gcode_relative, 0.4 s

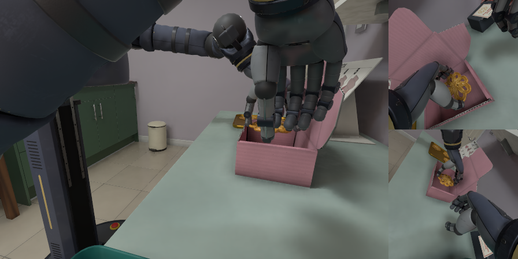R 540 -252 952, 4 8 -100, 43 90 9, 36, tips 15 21 124, 22 72 126, 4 72 125, -12 73 122, -28 75 109. L 564 -57 909, 1 0 -100, -99 11 -1, 83, tips 15 -1 124, 21 -100 126, 4 -97 125, -13 -94 122, -27 -93 108. Base. Camera 496 -507 1011, -22 94 -27, 97 24 1

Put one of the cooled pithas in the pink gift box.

T1 G91 G1 X0.0 Y0.0 Z0.0 A0.0 B0.0 C0.0 S36.2
T2 G91 G1 X1.9 Y0.5 Z-12.3 A0.0 B0.0 C0.0 S68.0
T2 M100 (thumb) 1.5 0.4 0.7
